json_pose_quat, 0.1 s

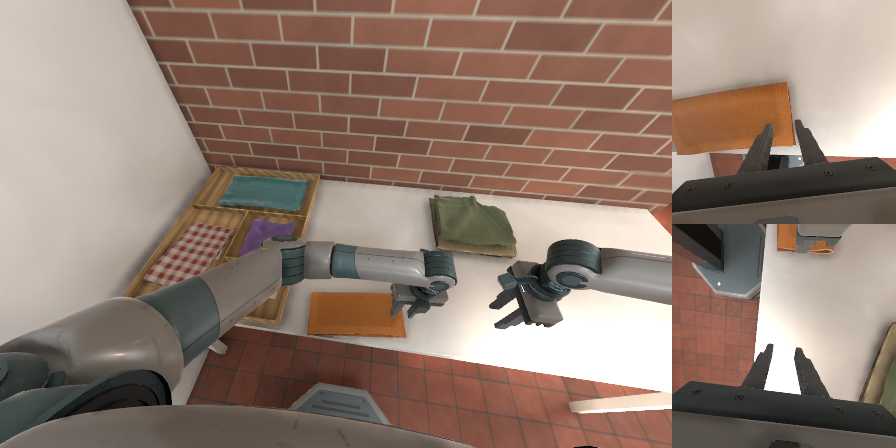R 409 -380 940, 0 0 -100, 100 0 0, 39. L 416 -150 851, -1 9 -100, 11 -99 -9, 41. Base. Head 8 50. Camera 131 7 1577, 63 9 -77, 14 -99 0
{"right": {"position": [0.409, -0.380, 0.940], "rotation": [0.001, 0.708, 0.706, -0.001], "gripper": 0.039}, "left": {"position": [0.416, -0.150, 0.851], "rotation": [0.046, -0.997, -0.055, 0.003], "gripper": 0.041}, "base": [0.000, 0.000, 0.000], "head": [0.138, 0.872]}

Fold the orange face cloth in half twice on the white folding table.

{"left": {"position": [0.417, -0.151, 0.827], "rotation": [0.045, -0.998, -0.054, 0.003]}}
